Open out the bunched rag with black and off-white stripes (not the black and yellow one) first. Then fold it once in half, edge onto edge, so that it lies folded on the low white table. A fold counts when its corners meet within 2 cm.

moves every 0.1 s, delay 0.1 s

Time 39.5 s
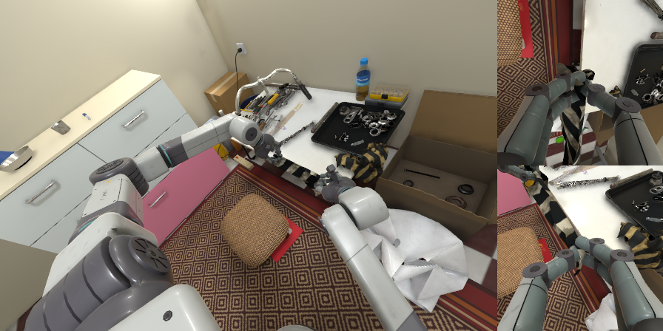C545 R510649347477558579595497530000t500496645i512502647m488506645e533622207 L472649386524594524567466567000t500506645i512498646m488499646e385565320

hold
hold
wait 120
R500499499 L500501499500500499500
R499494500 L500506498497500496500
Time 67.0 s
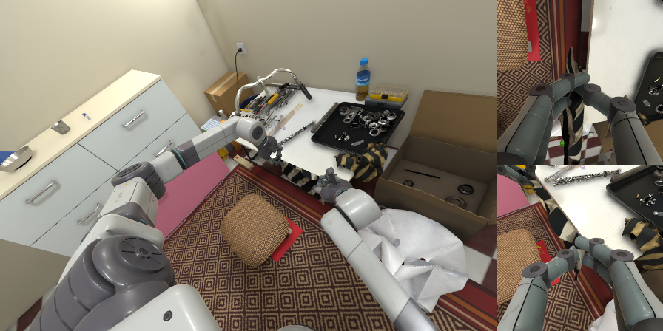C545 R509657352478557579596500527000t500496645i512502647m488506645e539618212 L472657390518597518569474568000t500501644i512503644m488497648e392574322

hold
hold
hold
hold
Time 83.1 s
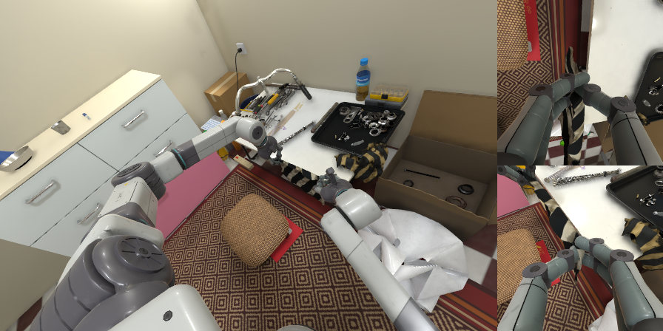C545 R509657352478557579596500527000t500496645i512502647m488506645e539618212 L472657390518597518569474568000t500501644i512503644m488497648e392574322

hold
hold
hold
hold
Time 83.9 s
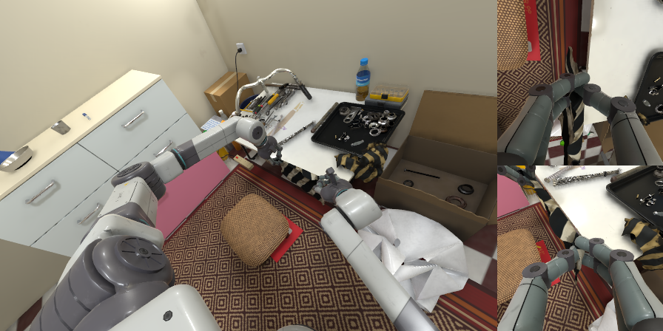C545 R509657352478557579596500527000t500496645i512502647m488506645e539618212 L472657390518597518569474568000t500501644i512503644m488497648e392574322

hold
hold
hold
hold
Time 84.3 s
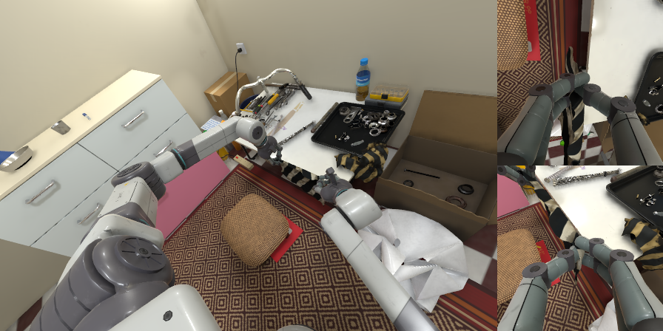C545 R509657352478557579596500527000t500496645i512502647m488506645e539618212 L472657390518597518569474568000t500501644i512503644m488497648e392574322

hold
hold
hold
hold
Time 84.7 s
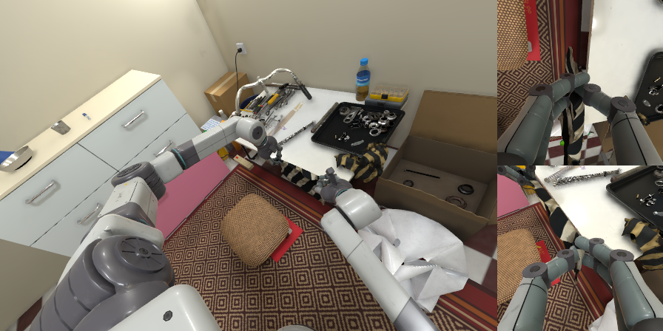C545 R509657352478557579596500527000t500496645i512502647m488506645e539618212 L472657390518597518569474568000t500501644i512503644m488497648e392574322

hold
hold
hold
hold
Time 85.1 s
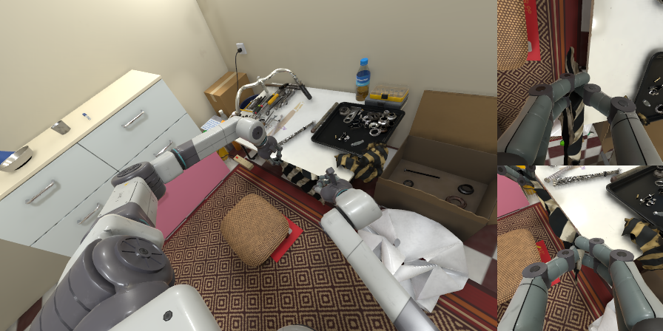C545 R509657352478557579596500527000t500496645i512502647m488506645e539618212 L472657390518597518569474568000t500501644i512503644m488497648e392574322

hold
hold
hold
hold
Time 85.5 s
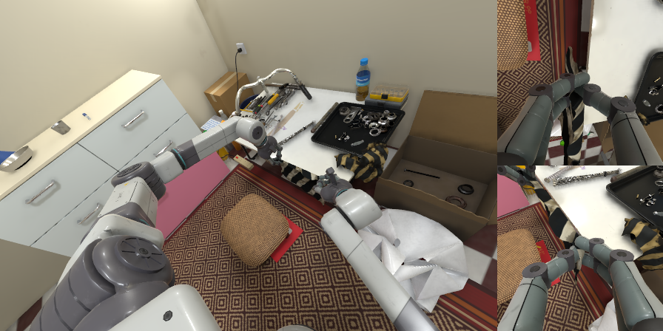C545 R509657352478557579596500527000t500496645i512502647m488506645e539618212 L472657390518597518569474568000t500501644i512503644m488497648e392574322

hold
hold
hold
hold
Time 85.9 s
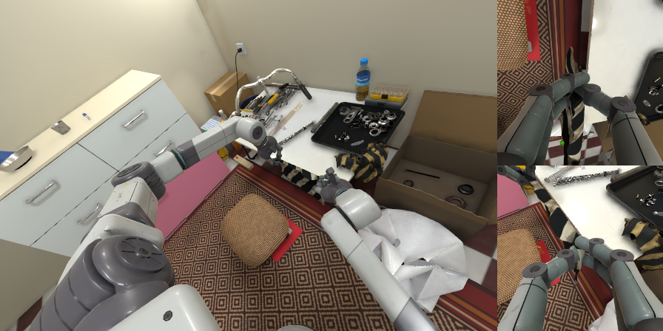C545 R509657352478557579596500527000t500496645i512502647m488506645e539618212 L472657390518597518569474568000t500501644i512503644m488497648e392574322

hold
hold
hold
hold
hold
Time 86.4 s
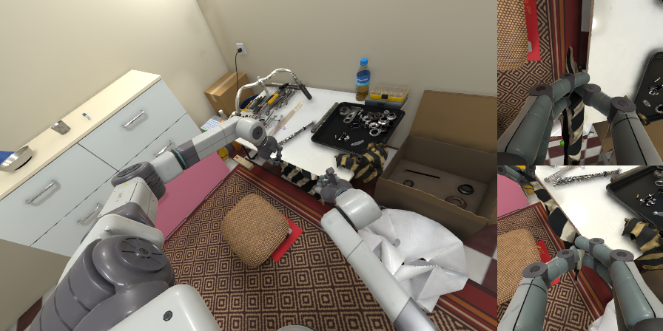C545 R509657352478557579596500527000t500496645i512502647m488506645e539618212 L472657390518597518569474568000t500501644i512503644m488497648e392574322

hold
hold
hold
hold
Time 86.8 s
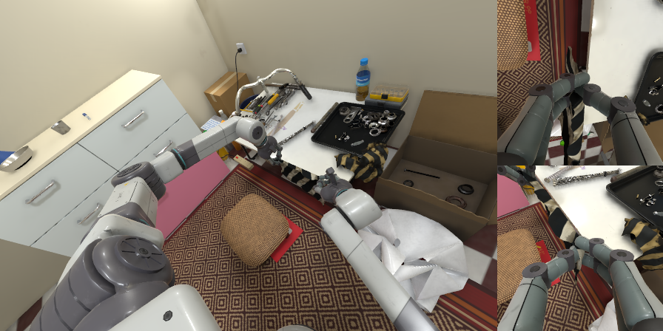C545 R509657352478557579596500527000t500496645i512502647m488506645e539618212 L472657390518597518569474568000t500501644i512503644m488496648e392574322

hold
hold
hold
R500499499 L501498499
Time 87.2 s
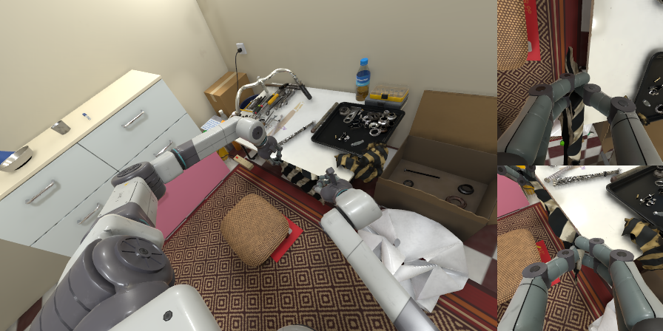C545 R509657352478557579596500527000t500496645i512502647m488506645e539618212 L472657390518597518569474568000t500501644i512503644m488496648e392574322

R504491498499500500500e509498502 L508490502502503501500
R508482498e514497502 L517482506504507503500
R512479499 L524480508505509504500
R513482500 L528482509505509505500
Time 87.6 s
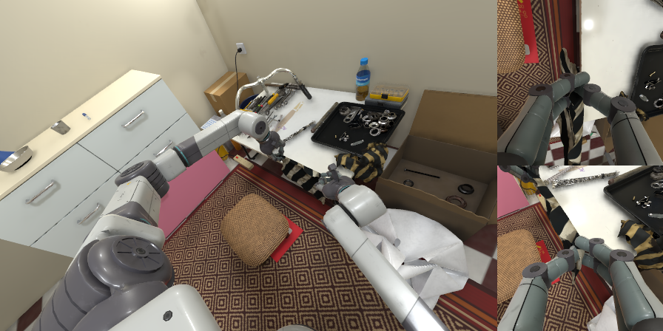C545 R511652352478557579596500527000t500496645i512502647m488506645e542617212 L477652392517596520574474562000t500501644i512503644m488496648e393574323

R515489502 L531489511506510505500
R517494503 L534494512506511505500
R518497503 L535497512505510505500
R518498503 L535497513506510504500
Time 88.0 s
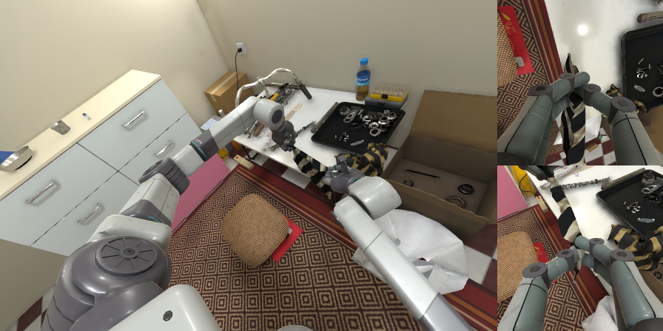C545 R518648353478557579596500527000t500496645i512502647m488506645e547616212 L490648398514596525584476548000t500501644i512503644m488496648e405580327

R517498503 L535498512506511504500
R517499503 L535498511506511504500
R518499504 L536499511507510504500
R518500504e512491506 L535500511507510504500
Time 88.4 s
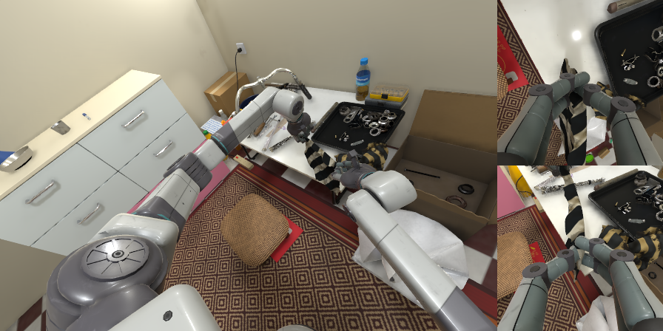C545 R526647355477557579596500527000t500496645i512502647m488506645e550614213 L506647403512594531592478532000t500501644i512503644m488496648e420584330

R518501503 L536500510507510503500
R517501503 L535500508507510502500
R514501503 L530501507506509502500
R512500503500500499500 L522501506505506502500
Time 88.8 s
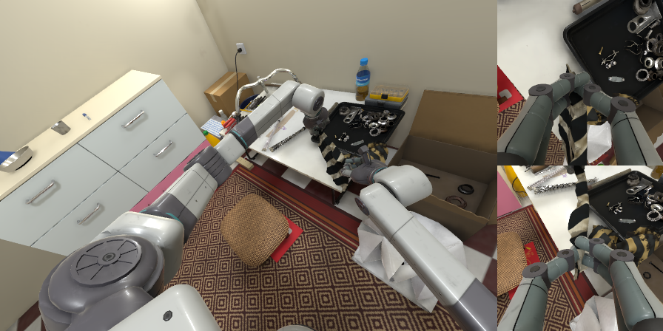C545 R534648357478557579596500527000t500496645i512502647m488506645e555612215 L521648408513592537597480516000t500501644i512503644m488496648e435585332

L512500503503503501500
L504499500
R500500499
hold
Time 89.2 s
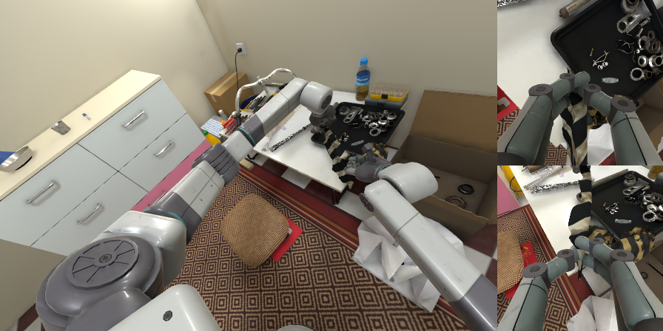C545 R536648358478558579596500527000t500496645i512502647m488506645e556610216 L526648410513591540598481511000t500501644i512503644m488496648e441585332

hold
hold
hold
hold
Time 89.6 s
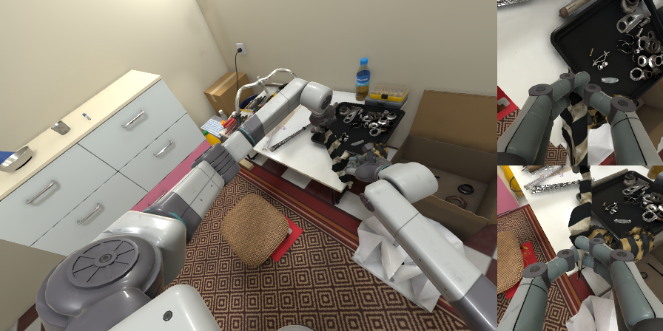C545 R536648358478558579596500527000t500496645i512502647m488506645e556610216 L526648410513591540597481511000t500501644i512503644m488496648e441585332

hold
hold
hold
hold
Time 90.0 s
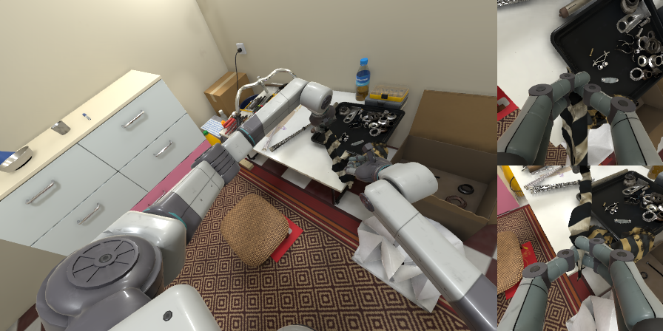C545 R536648358478558579596500527000t500496645i512502647m488506645e556610216 L526648410513591540597481511000t500501644i512503644m488496648e441585332

hold
hold
hold
Re509494503
R499500499e520487505
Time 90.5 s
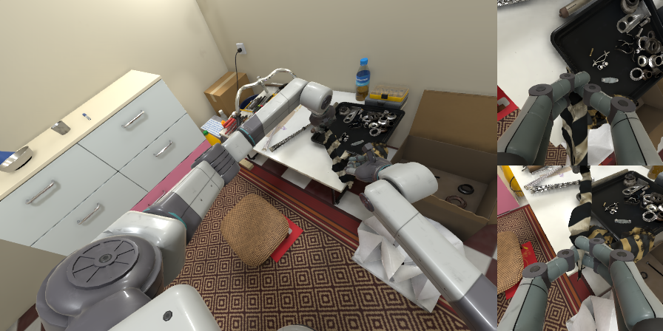C545 R536648358478558579596500527000t500496645i512502647m488506645e556610216 L526648410513591540597481511000t500501644i512503644m488496648e441585332

Re525481506
Re525479507
Re523478508
Re521477509
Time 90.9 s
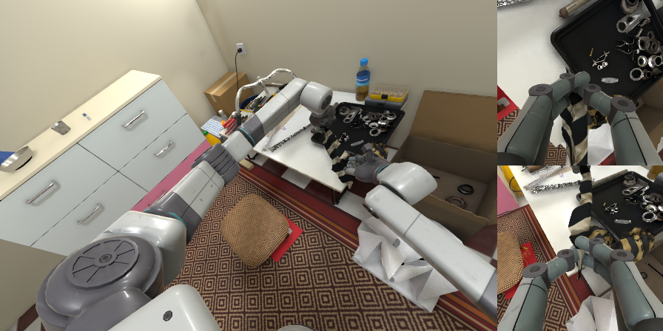C545 R536648358478558579596499527000t500496645i512502647m488506645e565604217 L526648410513591540597481511000t500501644i512503644m488496648e441585332

Re518476509
Re515476510
Re512476510
R499502498e508480509 L498502498
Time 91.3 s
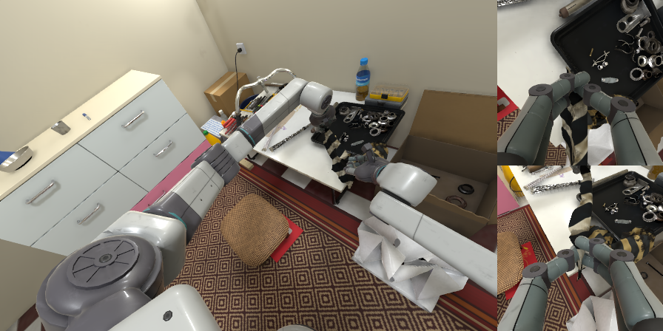C545 R536648358478558579596500527000t500496645i512502647m488506645e573595221 L526648410513591540597481511000t500501644i512503644m488496648e441585332

R494509497e499494506 L493509497501501500500
R486516496500499500500 L487516497501501499500
R481518496501498499500 L481518496500501498500
R479514496501498498500 L478514496500501497500
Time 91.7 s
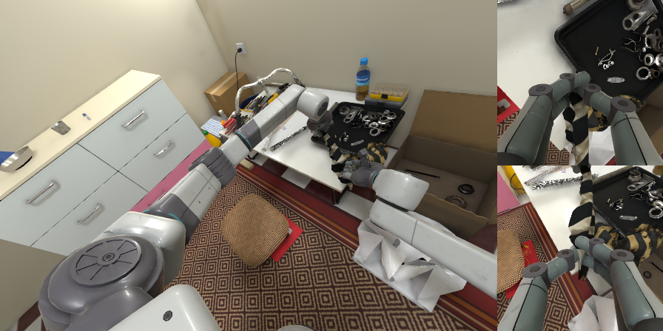C545 R532653357478558578596499528000t500496645i512502647m488506645e573592222 L522653409514590540597480510000t500501644i512503644m488496648e438587331

R477513494501497497500 L478513495501502496500
R478513494502497496500 L478513495501502496500
R480514495502496494500 L479514496501502495500
R482513496502496494500 L482513496501502495500
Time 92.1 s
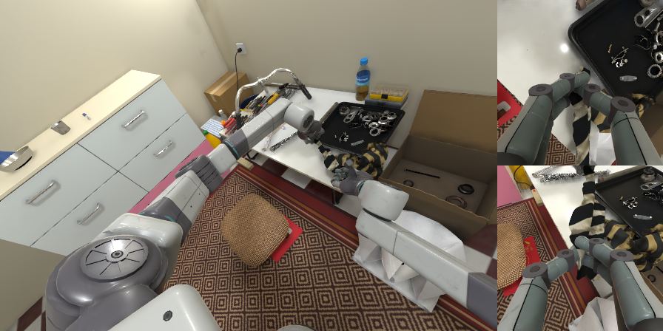C545 R523659355477557579595494532000t500496645i512502647m488506645e567598222 L512658407521589541596474508000t500501644i512503644m488496648e427588329

R485512497502496494500 L484512496501502495500
R486512496502495493500 L486512497501502494500
R488511496502495493500 L487512497501503494500
R488511497502495493500 L487511497502503495500
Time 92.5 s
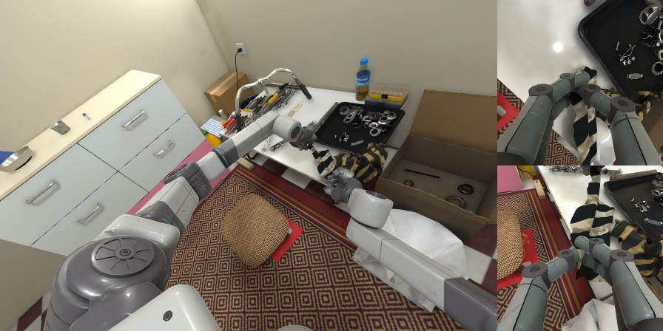C545 R516664354478558579591483538000t500496645i512502647m488506645e561602222 L506664406529586541594466504000t500501644i512503644m488496648e417589327

R487511497502495493500e490501504 L487511497502502495500
R488512496502495493500 L487512497501502494500
R489511497502495493500 L488512497501503494500
R489511497502495493500 L489511497501503494500
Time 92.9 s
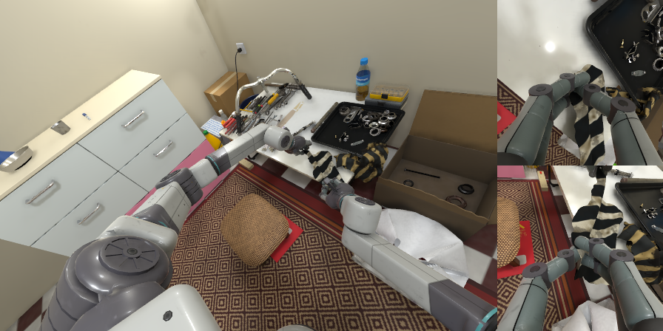C545 R511669353478558579585473544000t500496645i512502647m488506645e557604222 L501669405538583541591459500000t500501644i512503644m488496648e411590324

R490511497502495493500 L488511498501502494500
R489511497502494493500 L489511497501502494500
R490510497503494493500 L490510497501503493500
R491510497502495493500 L490511497502503493500
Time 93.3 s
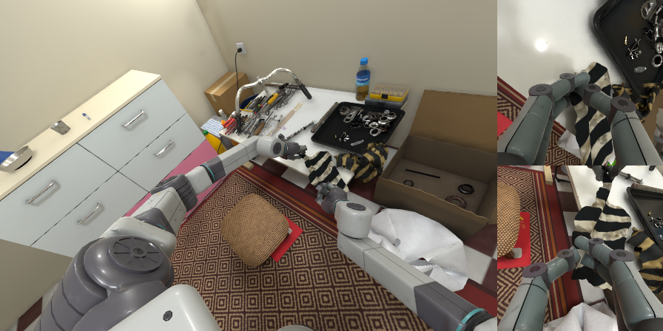C545 R506673352477558579578462550000t500496645i512501647m488506645e552605223 L496673404547578541587451496000t500501644i512503644m488496648e406592321

R490510497502495493500 L490511497502503494500
R491509498502495493500 L490510498502502494500
R491511497502495493500 L491510498501502494500
R491509498502495493500 L491510498501503494500
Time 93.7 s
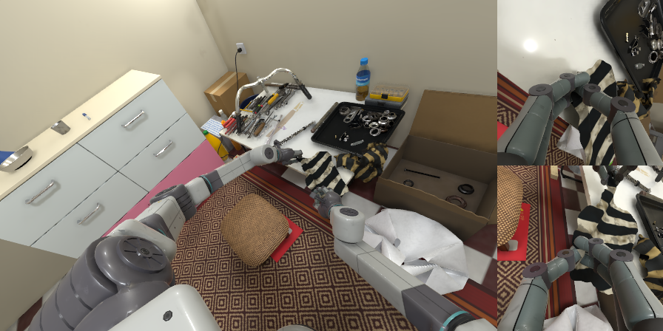C545 R502678351478558579569453554000t500496645i512501647m488506645e547607223 L492678403555573540582443492000t500501644i512503644m488496648e403596316

R493509498502495493500 L491510498502502494500
R492509498502495493500 L491509498502502494500
R493509498503495493500 L492509498502502494500
R493508498503495493500 L492509498502502495500
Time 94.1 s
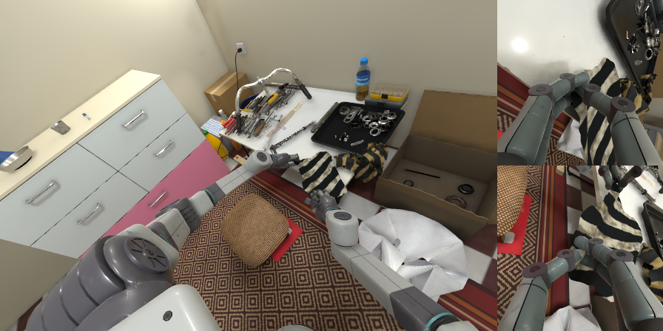C545 R499682351478558579560444558000t500496645i512501647m488506645e541608223 L488682403563567539576436488000t500501644i512503644m488496648e404604309

R493508497502495493500 L493509498501502495500
R494507498501496494500 L494507498501502495500
R497504499501497497500 L497504498
hold
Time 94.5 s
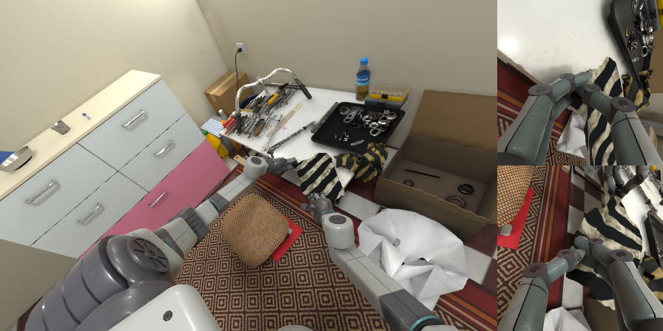C545 R496685350478558579550438560000t500496645i512501647m488506645e535610223 L486685402569562538571431485000t500501644i512503644m488497648e407611303

Lt500485491i500509495m500518490
Lt500488493i500507496m500515492
Lt500491496i500504498m500512494
Lt500492496i500504498m500511494
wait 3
